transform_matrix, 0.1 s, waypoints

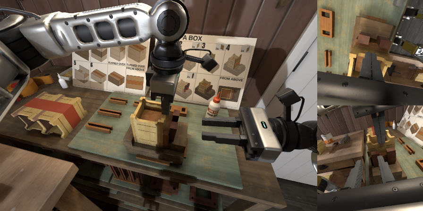R 344 -42 175, 0 98 -18, 100 0 1, 33. L 384 65 177, 1 -1 -100, -100 -1 -1, 0. Base. Head 14 42. Camera 121 20 430, 72 18 -67, 24 -97 0
right matrix: -0.010 1.000 -0.001 0.344 0.181 0.002 0.983 -0.042 0.983 0.010 -0.181 0.175; gripper: 0.033
left matrix: 0.010 -1.000 0.008 0.384 -1.000 -0.010 -0.007 0.065 0.007 -0.008 -1.000 0.177; gripper: 0.000
base: 0.000 0.000 0.000
head: 0.244 0.732

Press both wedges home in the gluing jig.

right matrix: -0.001 1.000 -0.004 0.341 0.182 0.004 0.983 -0.052 0.983 0.000 -0.182 0.180
left matrix: 0.010 -1.000 -0.003 0.382 -1.000 -0.010 0.001 0.067 -0.001 0.003 -1.000 0.201; gripper: 0.005
head: 0.235 0.726
